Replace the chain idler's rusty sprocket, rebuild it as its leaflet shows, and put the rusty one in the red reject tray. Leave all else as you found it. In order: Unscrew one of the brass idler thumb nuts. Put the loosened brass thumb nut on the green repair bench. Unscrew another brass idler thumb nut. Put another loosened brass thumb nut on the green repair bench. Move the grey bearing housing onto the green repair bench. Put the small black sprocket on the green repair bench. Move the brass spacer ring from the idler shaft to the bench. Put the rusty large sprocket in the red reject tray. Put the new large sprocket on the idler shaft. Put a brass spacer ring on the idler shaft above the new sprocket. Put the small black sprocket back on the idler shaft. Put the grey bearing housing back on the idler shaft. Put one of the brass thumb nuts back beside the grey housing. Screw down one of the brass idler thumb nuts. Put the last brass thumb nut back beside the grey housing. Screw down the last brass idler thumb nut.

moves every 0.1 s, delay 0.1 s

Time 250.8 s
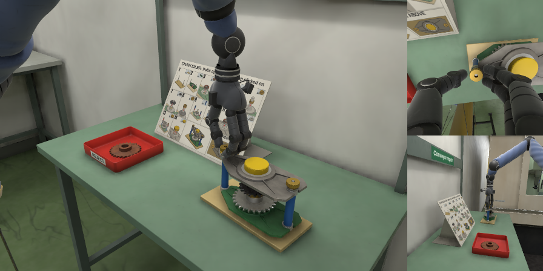C526 R515601444500600499563500423032t500472676i515526678m485527677e491456354

R498499499500453500500
R499499498500458500500
R499498499500467500500
R499498499500480500500
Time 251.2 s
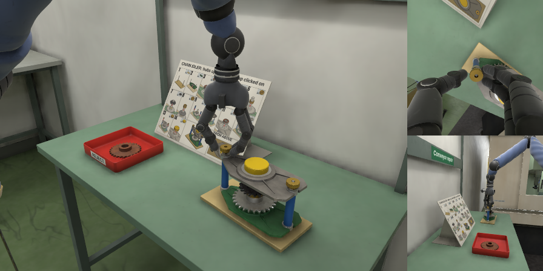C526 R515601444500600499597500477032t500472676i515526678m485527677e489452357

R499499499500492500500
R499499499
hold
hold
Rt500509500i500491500m500492500
